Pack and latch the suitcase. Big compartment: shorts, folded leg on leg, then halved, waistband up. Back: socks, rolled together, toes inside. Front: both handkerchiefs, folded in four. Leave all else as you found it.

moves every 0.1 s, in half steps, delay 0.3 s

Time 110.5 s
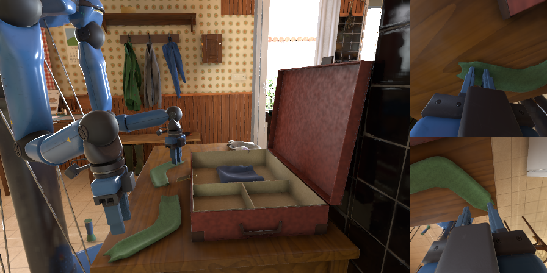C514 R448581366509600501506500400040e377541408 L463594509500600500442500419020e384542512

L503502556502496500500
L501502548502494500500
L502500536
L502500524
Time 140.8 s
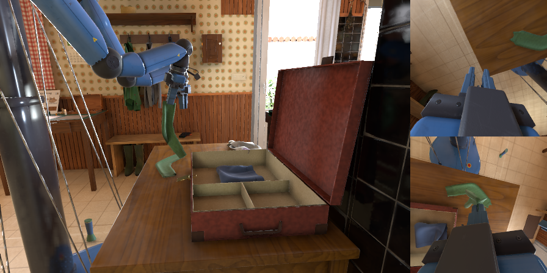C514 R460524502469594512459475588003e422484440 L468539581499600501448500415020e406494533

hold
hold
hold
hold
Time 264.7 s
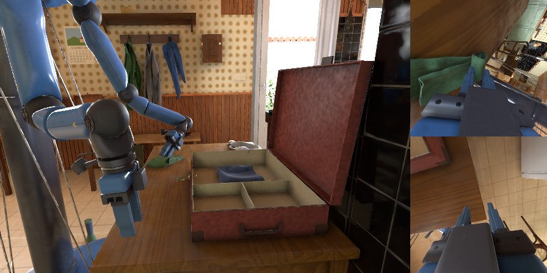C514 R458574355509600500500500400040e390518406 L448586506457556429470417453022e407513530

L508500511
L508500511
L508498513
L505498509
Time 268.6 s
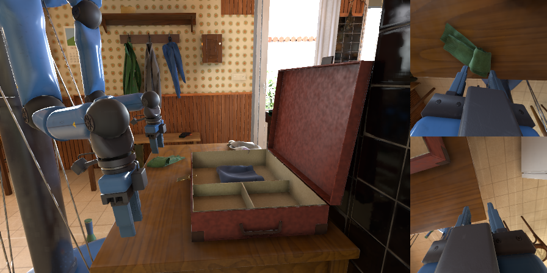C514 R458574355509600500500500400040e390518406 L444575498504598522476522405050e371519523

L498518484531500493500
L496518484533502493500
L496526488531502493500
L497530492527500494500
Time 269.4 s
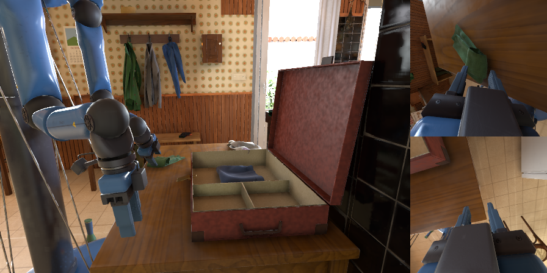C514 R458574355509600500500500400040e390518406 L443585492514575565482566427050e383518512

hold
L500500500500500500500
hold
hold
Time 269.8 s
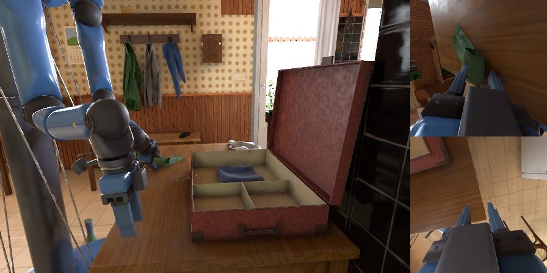C514 R458574355509600500500500400040e390518406 L443589493515570569483571432050e385518509

L501498504
L501500508
L502500512
L502500514
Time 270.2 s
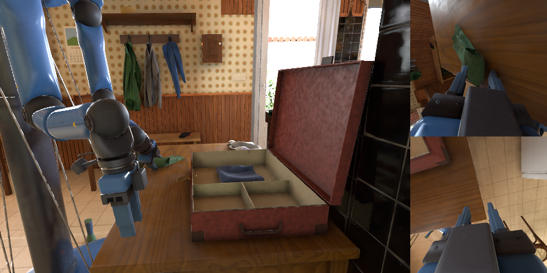C514 R458574355509600500500500400040e390518406 L443589493515570570483571432050e386518509

L502500516
L502500514
L504500512
L503500508
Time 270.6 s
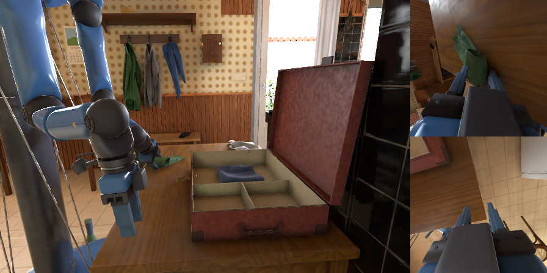C514 R458574355509600500500500400040e390518406 L444589495515570569483571432050e385518510

hold
hold
hold
L500500500500500500460
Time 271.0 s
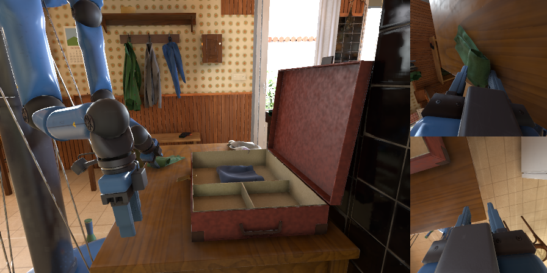C514 R458574355509600500500500400040e390518406 L444589497515570569483571432050e384518512

L500500500500500500460
L500500500500500500460
L500500500500500500460
L500498500500500500468
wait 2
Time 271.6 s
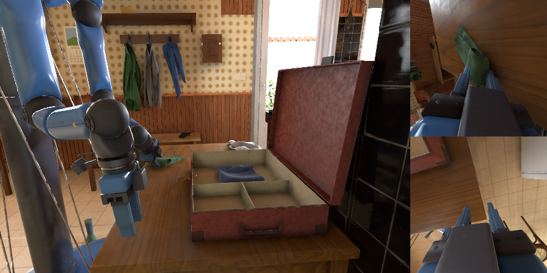C514 R458574355509600500500500400040e390518406 L444589498515570569483571432032e384518512

L500504502
L501508506
L501506506
hold
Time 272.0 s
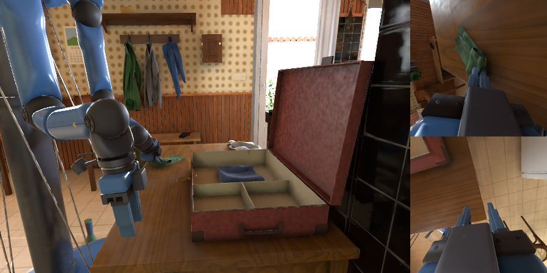C514 R458574355509600500500500400040e390518406 L444589498515570569483571432007e384518512

hold
hold
L500498502492502503500
L501494504486504504500
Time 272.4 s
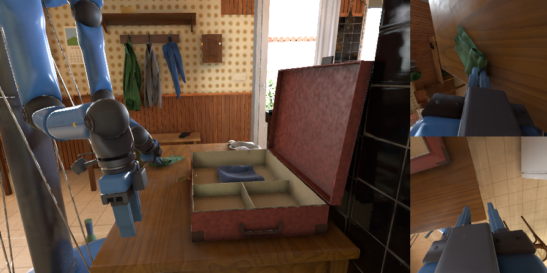C514 R458574355509600500500500400040e390518406 L444590498515570570483571432007e384518512

L501492508481504505500
L502490510475504508500
L502488510473504508500
L503486508475506506500
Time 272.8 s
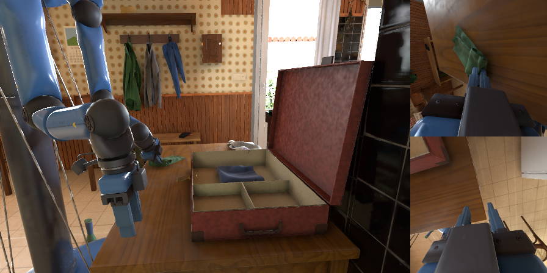C514 R458574355509600500500500400040e390518406 L445589499515575564480566427007e382519514

L503486508475506506500
L501486508475506508500
L501486508475506508500
L503486508475506508500
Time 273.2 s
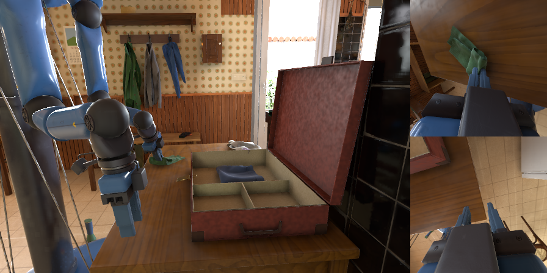C514 R458574355509600500500500400040e390518406 L445586501512587547474549416006e376519521

L503488508473506508500
L503492508475506510500
L505494509475506510500
L507496509475506510500
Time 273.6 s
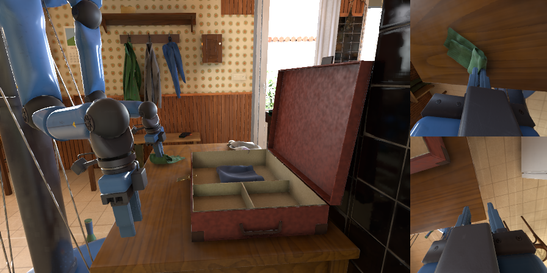C514 R458574355509600500500500400040e390518406 L446583503508596528468529410006e370519524

L505496509476506512500
L507496509476506512500
L507496509475508510500
L505496509475508510500
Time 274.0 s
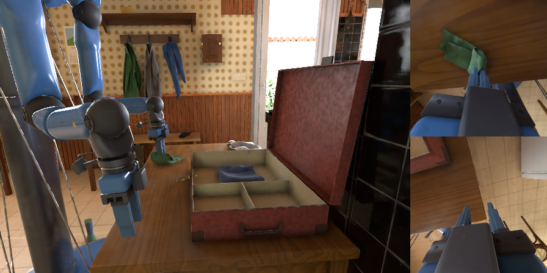C514 R458574355509600500500500400040e390518406 L447582505502600509462509408006e369519523

L505494509476506512500
L505494509478506512500
L503496508483506509500
L503496506487504506500
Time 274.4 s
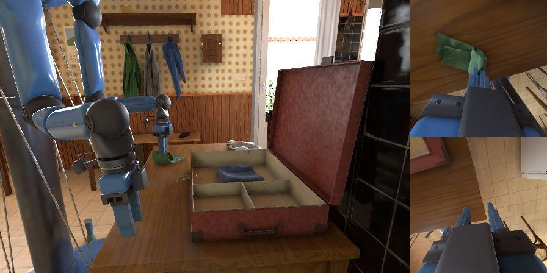C514 R458574355509600500500500400040e390518406 L448581507494599490457488410006e371519522

hold
hold
hold
L500502502494500503500
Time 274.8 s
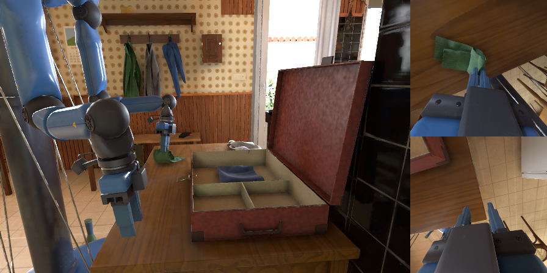C514 R458574355509600500500500400040e390518406 L449580509488597478455475414006e376519521

L503504504487502508500
L505504507481502509500
L505504509479502511500
L505504509478502514500
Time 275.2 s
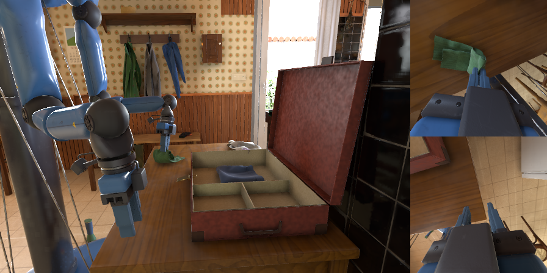C514 R458574355509600500500500400040e390518406 L449580509486596475456471415006e377519522

L505504509478504514500
L505504507478504512500
L505504507478502512500
L505504509480502513500
